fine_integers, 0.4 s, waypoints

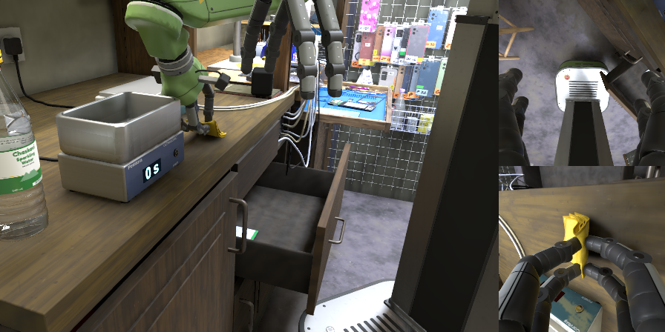R 439 -274 787, -40 -40 -83, 59 58 -56, 0, tips 17 -6 147, 18 10 146, -18 9 147, -18 -7 147. L 430 20 935, 0 0 -100, 0 -100 0, 126, tips 18 74 147, 18 -74 147, -18 -74 147, -18 74 147. Camera 693 441 1022, -42 -81 -40, -90 44 5
43938,-27412,78687,-10762,-25907,7972,0,1723,-565,14692,1842,1021,14614,-1842,906,14672,-1842,-706,14686,42984,2048,93451,-31404,-2,36,12610,1842,7401,14657,1842,-7408,14654,-1842,-7408,14654,-1842,7409,14653

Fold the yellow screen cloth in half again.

43959,-27417,78738,-10760,-25889,7990,603,1826,-1486,14641,1842,1462,14613,-1842,1400,14563,-1842,-1418,14587,42965,2020,93462,-31408,-1,15,12610,1842,7401,14657,1842,-7409,14653,-1842,-7409,14653,-1842,7409,14653
